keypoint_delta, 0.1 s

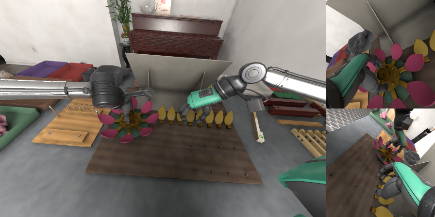R 128 313 261, 0 100 0, -99 0 12, 33, tips 15 23 125, 24 71 126, 6 71 125, -10 40 66, -21 40 59. L -124 346 307, 1 100 0, 17 0 -99, 57, tips 15 -11 124, 24 -83 126, 7 -83 126, -10 -41 66, -22 -39 60. Base. Camera 429, 4 70 71, 100 -6 0

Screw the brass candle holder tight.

R500500500504500500495500501t500499500i500500500r500500499l500500500 L501501501520500511477500487t500500500m500500500r500500500l500500500 B500500500
